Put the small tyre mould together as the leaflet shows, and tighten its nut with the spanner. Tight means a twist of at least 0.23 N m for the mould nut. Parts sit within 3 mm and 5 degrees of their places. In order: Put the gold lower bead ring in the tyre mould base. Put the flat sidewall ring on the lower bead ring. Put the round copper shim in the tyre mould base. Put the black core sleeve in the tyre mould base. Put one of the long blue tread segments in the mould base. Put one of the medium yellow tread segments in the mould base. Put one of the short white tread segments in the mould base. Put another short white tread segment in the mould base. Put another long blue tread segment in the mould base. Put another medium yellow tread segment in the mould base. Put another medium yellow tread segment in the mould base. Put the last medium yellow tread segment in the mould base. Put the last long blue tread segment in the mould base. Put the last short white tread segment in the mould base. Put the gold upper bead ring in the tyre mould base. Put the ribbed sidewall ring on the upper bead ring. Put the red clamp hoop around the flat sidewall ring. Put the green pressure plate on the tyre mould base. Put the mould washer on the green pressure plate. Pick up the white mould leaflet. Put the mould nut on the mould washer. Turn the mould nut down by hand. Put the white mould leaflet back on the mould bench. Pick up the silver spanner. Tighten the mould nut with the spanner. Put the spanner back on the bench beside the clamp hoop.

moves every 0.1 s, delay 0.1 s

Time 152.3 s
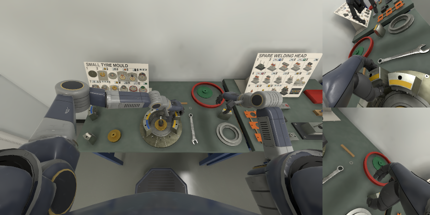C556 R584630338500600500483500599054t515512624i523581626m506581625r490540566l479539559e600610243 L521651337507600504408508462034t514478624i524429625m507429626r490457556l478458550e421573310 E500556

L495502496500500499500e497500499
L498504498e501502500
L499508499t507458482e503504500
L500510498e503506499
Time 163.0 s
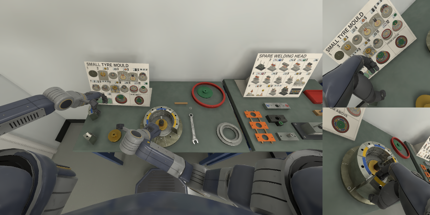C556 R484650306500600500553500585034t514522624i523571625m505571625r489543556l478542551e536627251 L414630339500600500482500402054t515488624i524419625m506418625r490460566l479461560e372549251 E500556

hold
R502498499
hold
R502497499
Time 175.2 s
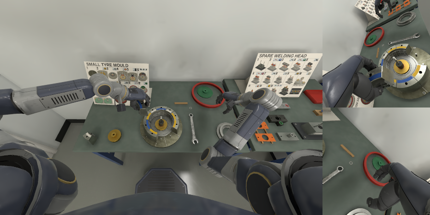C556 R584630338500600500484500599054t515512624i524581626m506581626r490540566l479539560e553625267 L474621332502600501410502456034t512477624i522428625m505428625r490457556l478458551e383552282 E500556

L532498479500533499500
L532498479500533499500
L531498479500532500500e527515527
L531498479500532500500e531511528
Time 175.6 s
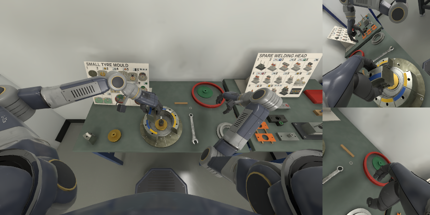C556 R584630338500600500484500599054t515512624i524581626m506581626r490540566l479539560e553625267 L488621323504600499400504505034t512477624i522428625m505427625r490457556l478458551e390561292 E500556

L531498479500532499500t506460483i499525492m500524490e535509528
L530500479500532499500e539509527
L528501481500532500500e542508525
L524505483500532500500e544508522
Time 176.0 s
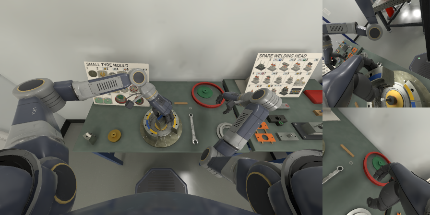C556 R584630338500600500484500599054t515512624i524581626m506581626r490540566l479539560e553625267 L503622313503600497419504558034t512477624i525429625m506428625r490457556l478458551e410566306 E500556

L521510485500530499500e543507518
L519519486500522499500e535512511
L516525488500512500500t507459483e528514506
L509517492e514508502
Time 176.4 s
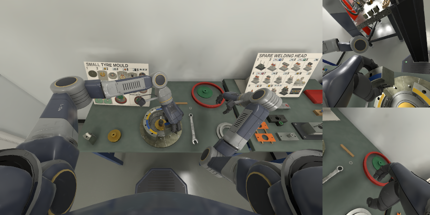C556 R584630338500600500484500599054t515512624i524581626m506581626r490540566l479539560e552625267 L511629308502600496442505581034t512477624i525429625m507428625r490457556l478458551e423570311 E500556

hold
hold
L498498499
hold
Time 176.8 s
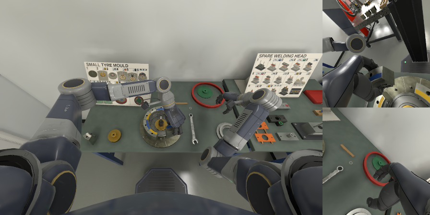C556 R584630338500600500484500599054t515512624i524581626m506581626r490540566l479539560e553625267 L512632307502600496443505582034t513477624i525429625m507428625r490457556l478458551e427572312 E500556

Lt508459483
L499498499
hold
L498498498
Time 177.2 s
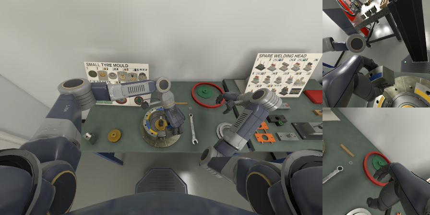C556 R584630338500600500484500599054t515512624i524581626m506581626r490540566l479539560e553625267 L512632307502600496443505582034t515477624i525429625m506428625r490457556l478458551e426572312 E500556

hold
hold
hold
L501517498
L502536498e508519497
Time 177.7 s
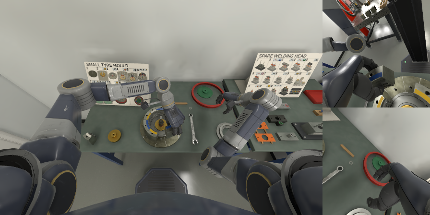C556 R584630338500600500484500599054t515512624i524581626m506581626r490540566l479539560e553625267 L512633307502600496443505582034t515477624i525429625m506428625r490457556l478458551e427574311 E500556

L501540498500501500500e508519496
L500533499e507516496
L499518499501500500500e503509497
Le501501500
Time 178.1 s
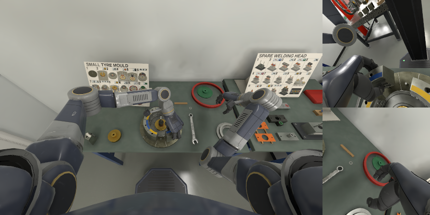C556 R584630338500600500484500599054t515512624i524581626m506581626r490540566l479539560e553625267 L513649306502600496444505582034t515477624i525429625m506428625r490457556l478458551e429580310 E500556

hold
hold
hold
hold
L499499502499498498500
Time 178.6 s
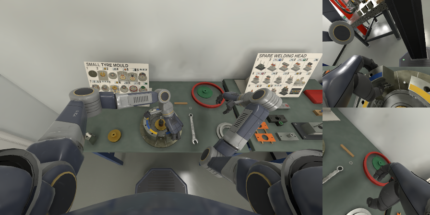C556 R584630338500600500484500599054t515512624i524581626m506581626r490540566l479539560e553625267 L512650306502600496444504582034t515477624i525429625m506428625r490457556l478458551e429581310 E500556

L498501506497497497500
L496501507
L495500505
L497502502
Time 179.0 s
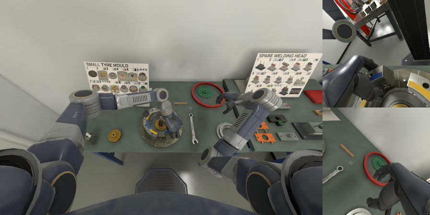C556 R584630338500600500484500599054t515512624i524581626m506581626r490540566l479539560e553625267 L512651309505600494442508581034t516477624i525429625m506428625r490457556l478458551e428582309 E500556

L499504500
L500507499
L499510499
L499510499
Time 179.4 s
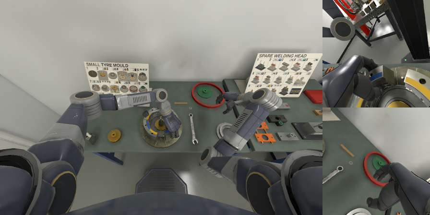C556 R584630338500600500484500599054t515512624i524581626m506581626r490540566l479539560e553625267 L511654309505600494442508581034t516477624i525429625m506428625r490457556l478458551e429584308 E500556

L500507499
L499503499
hold
hold
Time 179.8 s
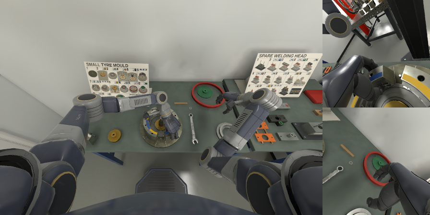C556 R584630338500600500484500599054t515512624i524581626m506581626r490540566l479539560e553625267 L511658310505600494442508581034t516477624i525429625m506428625r490457556l478458551e430586307 E500556

L499500499t504468489i496519494m499518493
Lt501489498i499507499m500506498
Lt500501500i501499500m500499500
Lt500502500i501498500m500498500
Lt500502500i500497500m500497500
Lt500503500i500496500m500496500
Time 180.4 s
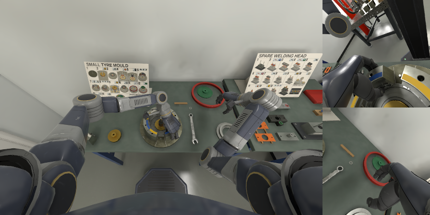C556 R584630338500600500484500599054t515512624i524581626m506581626r490540566l479539560e553625267 L511658310505600494442508581040t515480624i525425626m507425626r490457556l478458551e430586308 E500556

L500500499t500509500i500491500m500491500r500503503l501502502
Lt500508500i499494500m500494500r500502504l500501503
Lt500504500m500497500r500502508l500502505
Li499500500
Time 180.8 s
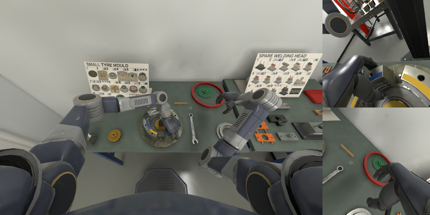C556 R584630338500600500484500599054t515512624i524581626m506581626r490540566l479539560e553625267 L511658310505600494442508581055t515488624i524418626m507418626r490459561l478460554e430586308 E500556

Lr500500505
Lr500500503l500500502
Lr500500503
L499499499l501500502
L499497499l501501502
L496486498l500500501e495491503
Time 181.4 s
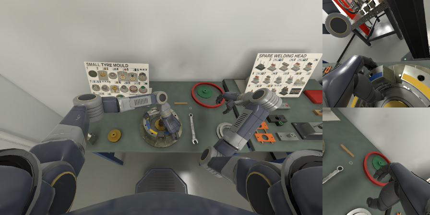C556 R584630338500600500484500599054t515512624i524581626m506581626r490540566l479539560e553625267 L511658310505600494442508581055t515488624i524418626m507418626r490460567l478460558e430586308 E500556

L493475498500499500500r500500499l500500501e487485503
L488472499500494500500e478487499
L482472498501488500500e468488494
L476472498501479501500e456484488
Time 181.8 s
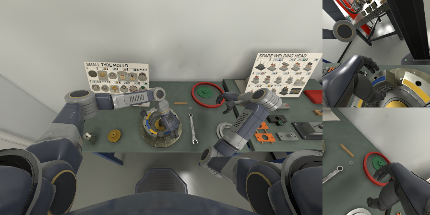C556 R584630338500600500484500599054t515512624i524581626m506581626r490540566l479539560e552625267 L508649309505600494438508578055t515488624i524418626m507418626r490460567l479461560e424581308 E500556

L471471498501471502500
L466471497501468503500
L463472497501468502500e449476468
L466475497501468502500e456473467
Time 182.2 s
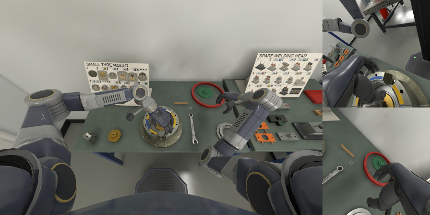C556 R584630338500600500483500599054t515512624i524581626m506581626r490540566l479539560e553625267 L494634309503600499410504542055t515488624i524418626m507418626r490460567l479461560e396570296 E500556

L470479497500470503500e464472469
L475485497500478502500e475478474
L479491498500486501500e482486478
L488496499
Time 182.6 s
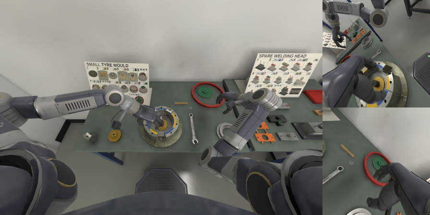C556 R584630339500600500484500599054t515512624i524581626m506581626r490540566l479539560e553625267 L481626309501600501400501504055t515488624i524418626m507418626r490460567l479461560e384560283 E500556

hold
L500499499500500501500
hold
L501499499500500500500
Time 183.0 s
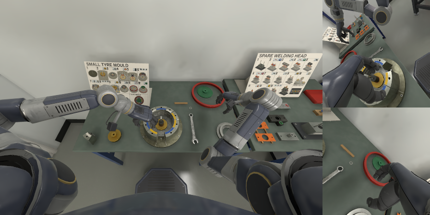C556 R584630339500600500484500599054t515512624i524581626m506581626r490540566l479539560e553625267 L479626309500600500400500501055t515488624i524418626m507418626r490460567l479461560e383559282 E500556

hold
R500496499e500495500 L500496499e500498500
R500489499e500489500 L500490499e500491500
R500483499e501483500 L500483499e500484500
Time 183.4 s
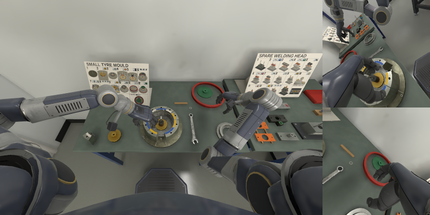C556 R584630339500600500484500599054t515512624i524581626m506581626r490540566l479539560e553625267 L479626309500600500400500501055t515488624i524418626m507418626r490460567l479461560e383560282 E500556

R500478498e501480502 L500478498e500480500
R500474498e501478505 L500474498e500479500
R500476499e501479504 L500477499e500480500
R501480500e501480501 L500480499e501481501
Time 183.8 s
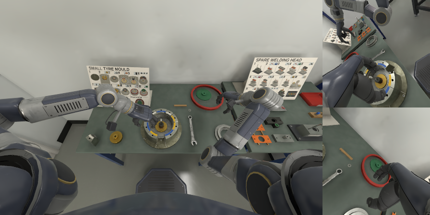C556 R584628338500600500483500599054t515512624i524581626m506581626r490540566l479539560e553624268 L479624308500600500400500501055t515488624i524418626m507418626r490460567l479461560e383559282 E500556

R501481499e500480500 L500481499e501481501
R500481499e500480500 L500481499e501481501
R500481499e500480500 L500481499e501482501
R500480498e500480501 L500480499e501481501
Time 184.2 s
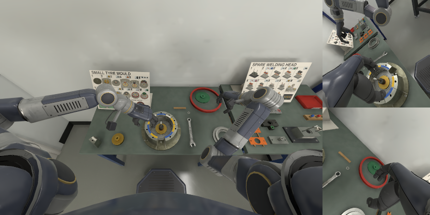C556 R584628339500600500483500599054t515512624i524581626m506581626r490540566l479539560e553623268 L479624308500600500400500501055t515488624i524418626m507418626r490460567l479461560e383558282 E500556

R500480498e500480501 L500481499e501481501
R500480499e500480501 L500481499e501482501
R500481499e500480500 L500481499e501482501
R500485499e499481497 L500485498e501483501
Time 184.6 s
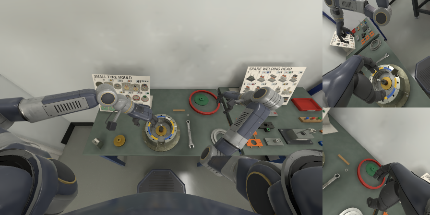C556 R584628338500600500484500599054t515512624i524581626m506581626r490540566l479539560e553623268 L479624309500600500400500501055t515488624i524418626m507418626r490460567l479461560e383558282 E500556

R500492499e499488497 L500492498e501490501
R500498499
hold
hold
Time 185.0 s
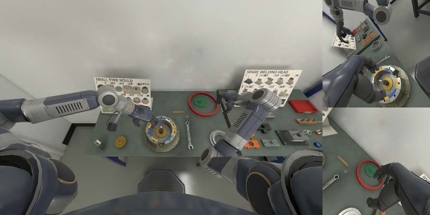C556 R584630339500600500484500599054t515512624i524581626m506581626r490540566l479539560e553625267 L479626308500600500400500501055t515488624i524418626m507418626r490460567l479461560e383560282 E500556

hold
hold
B500495500
B501483500
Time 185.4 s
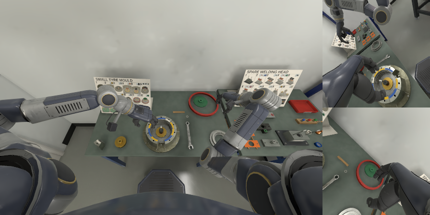C556 R584630338500600500484500599054t515512624i524581626m506581626r490540566l479539560e553625267 L479626308500600500400500501055t515488624i524418626m507418626r490460567l479461560e383560282 E500556

B501469500
B502458500
B502452499
B502453499
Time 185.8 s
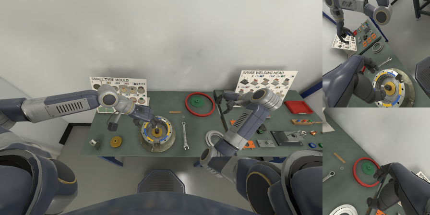C556 R586630339500600500484500599054t515512624i524581626m506581626r490540566l479539560e558625267 L480626309500600500400500501055t515488624i524418626m507418626r490460567l479461560e388560284 E500556

B502461499
L494500498 B501474500
hold
hold
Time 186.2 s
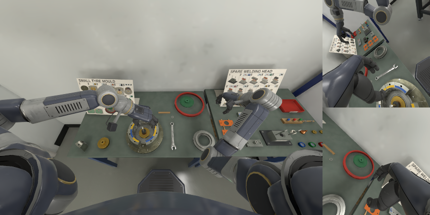C556 R583631338499600500484500599054t515512624i524581626m506581626r490540566l479539560e549625267 L478626308499600500400499501055t515488624i524418626m507418626r490460567l479461560e379560282 E500556

hold
hold
hold
hold
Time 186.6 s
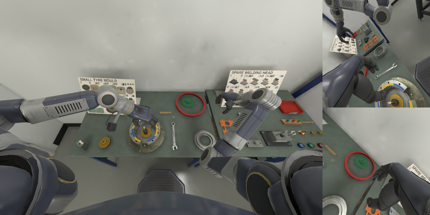C556 R585629339501600500483500599054t515512624i524581626m506581626r490540566l479539560e555625267 L480626309501600500400501501055t515488624i524418626m507418626r490460567l479461560e385560283 E500556

hold
hold
hold
hold
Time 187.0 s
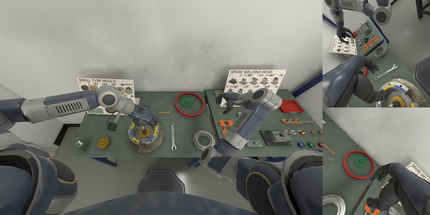C556 R584630338500600500484500599054t515512624i524581626m506581626r490540566l479539560e552625267 L479626308500600500400500501055t515488624i524418626m507418626r490460567l479461560e382560282 E500556

L480500505501496500500t500504501i500496500m500496500
L463500511502492500500t500510501i500490500m500490500
L452500513502490500500t500509500e479499457
L445501514502488501500e482498455
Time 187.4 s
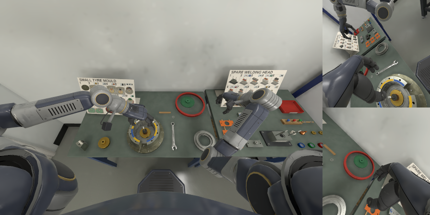C556 R584630338500600500483500599054t515512624i524581626m506581626r490540566l479539560e553625267 L468626312500600502400500493069t515495625i524411626m507411626r490460567l479461560e376560269 E500556

L441503513503487501500e487502454
L441506512503487501500e490506454
L442510510502487501500e494505460
L443512508503486501500e497505462
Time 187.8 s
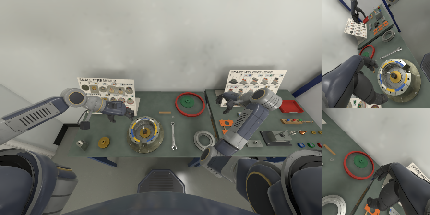C556 R585630339500600500484500599054t515512624i524581626m506581626r490540566l479539560e553625267 L445628318499600506403500476074t515498624i524409626m507408626r490460567l479461560e372561253 E500556

L444515504503486501500e500509465
L445518501502487502500e502511470
L446522498502487502500e504513472
L447525495503487502500e506515474
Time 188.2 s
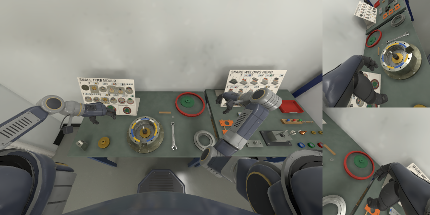C556 R584630339500600500483500599054t515512624i524581626m506581626r490540566l479539560e553625267 L420634321496600509410500456074t515498624i524409626m507408626r490460567l479461560e372565237 E500556

L450529491502487502500e507517476
L453532487502488502500e509519478
L455534485502488502500e510519479
L456536483502488502500e511520482
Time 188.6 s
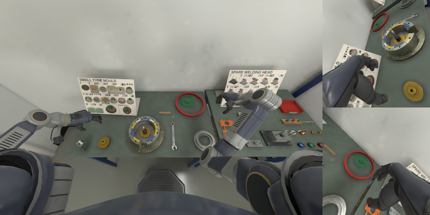C556 R585630339500600500484500599054t515512624i524581626m506581626r490540566l479539560e553625267 L394650317492599511422501437074t515498624i524409626m507408626r490460567l479461560e377576223 E500556

L458537482502488503500
L458537483502488503500
L459537482502487503500e509517495
L462536483502487503500e505510500
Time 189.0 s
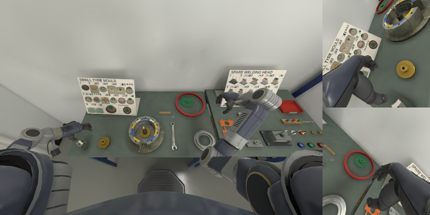C556 R584630339500600500484500599054t515512624i524581626m506581626r490540566l479539560e553625267 L377665310487598512433500425075t515498624i524409626m507408626r490460567l479461560e381584218 E500556

L470531487501491502500e505513504
L480525491500495501500e506516506
L490514495e504510505
Le501502502
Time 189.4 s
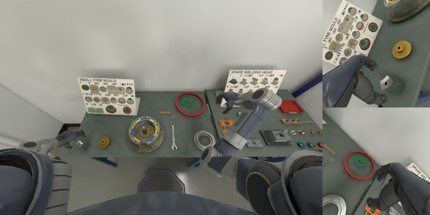C556 R585630339500600500483500599054t515512624i524581626m506581626r490540566l479539560e553625268 L363679305483598511445500417075t515498624i524409626m507408626r490460567l479461560e384590220 E500556

hold
hold
hold
hold
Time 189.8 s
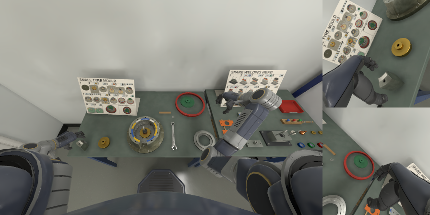C556 R584630339500600500484500599054t515512624i524581626m506581626r490540566l479539560e553625267 L362680304483598511445500416075t515498624i524409626m507408626r490460567l479461560e384591220 E500556

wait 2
L502498499
hold
L501499499
hold
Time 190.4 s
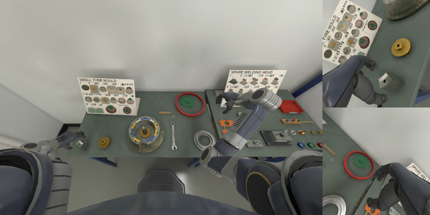C556 R584630339500600500484500599054t515512624i524581626m506581626r490540566l479539560e553625267 L362680304483598511445500416075t515498624i524409626m507408626r490460567l479461560e384590220 E500556

L501505499t500491500i500507500m500508500
L502516499t500488500i500511500m500512500
L503523500t500488500i500511500m500512500
L502524500t500489500i500511500m500512500
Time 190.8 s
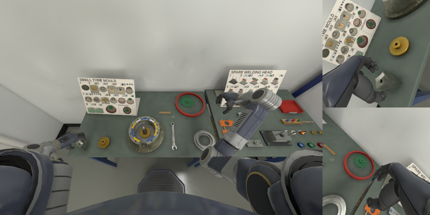C556 R584630339500600500484500599054t515512624i524581626m506581626r490540566l479539560e553625267 L362685304483598511445500416056t515489624i524417626m507418626r490460567l479461560e385593221 E500556

L501520499t500490500i500512500m500513500e505512510
L501515499t500491500i500513500m500513500e504508508
L500510498i500500499m500500499e503505505
Lt501484496i499506498m499508496r500500498l500500499e502502502
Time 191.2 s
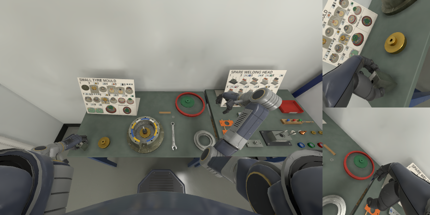C556 R584630339500600500484500599054t515512624i524581626m506581626r490540566l479539560e553625267 L363693305483598511445500416038t515482625i524429626m507428627r490460567l479461560e388599225 E500556

Lt504467489i498514496m499516493r500500497l500500497
Lt506457481i497523493m499524490r500500497l501500497
Lt505459482r500500497
Lt505458482i497525493m498525490r500500497l501499498
Lr500500497l501500498
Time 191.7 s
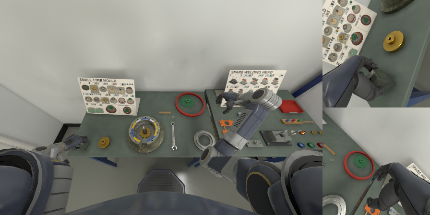C556 R585630339500600500484500599054t515512624i524581626m506581626r490540566l479539560e553625267 L363694304483598511445500416034t515477624i523428625m508428625r490460563l479461557e388599226 E500556

L501499499501499500500t506457481i498524493r500500497l500500498
Lr500500497l500500498
hold
Lr500499498l500499498
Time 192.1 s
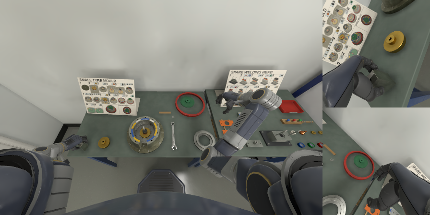C556 R584630339500600500484500599054t515512624i524581626m506581626r490540566l479539560e553625267 L362694304483598511446500416034t515478624i523429625m506429625r491460559l479460554e388599225 E500556

hold
hold
Lr499499499l500499499
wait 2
Lr500499499
Le508510500
Le515517499
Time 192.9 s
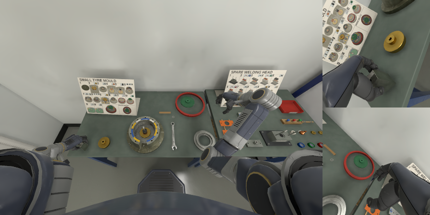C556 R584630339500600500484500599054t515512624i524581626m506581626r490540566l479539560e553625267 L362694304483598511446500416034t515478624i523429625m506429625r490458557l478458551e388600225 E500556

Le516517499
Le515517501
L501499500e516516503
Le516516505
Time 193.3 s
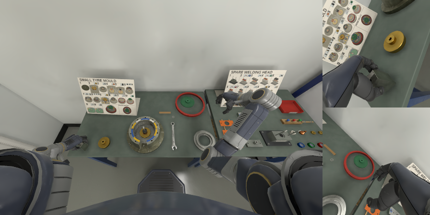C556 R584630339500600500484500599054t515512624i524581626m506581626r490540566l479539560e553625267 L362694304483598511446500416034t515478624i523429625m506429625r490458556l478458551e395607225 E500556

Le516515506
Le515514507
Le515513508
Le515513509
